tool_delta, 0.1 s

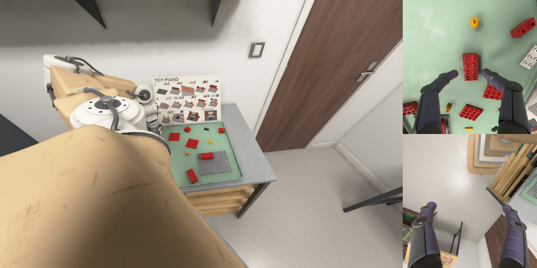R 334 193 -109, 0 100 0, -53 0 85, 126, tips 0 -74 146, 0 74 147. L -227 565 471, 0 100 0, -23 0 97, 46, tips 0 31 146, 0 -31 147. Base. Head 58 46. Camera 613, 0 72 70, 100 0 0

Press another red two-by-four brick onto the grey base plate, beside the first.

R500500500500500500500 L500500506499500499501t500500500i500500500 B500500500
